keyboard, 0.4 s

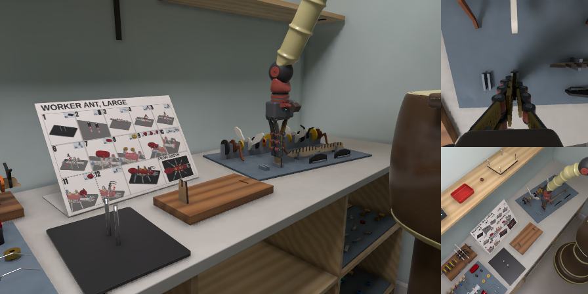R 206 273 1108, 1 100 0, 85 -1 53, 5. Base. Camera 338, 0 23 97, 100 0 0

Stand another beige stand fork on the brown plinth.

> r14 s1 x5
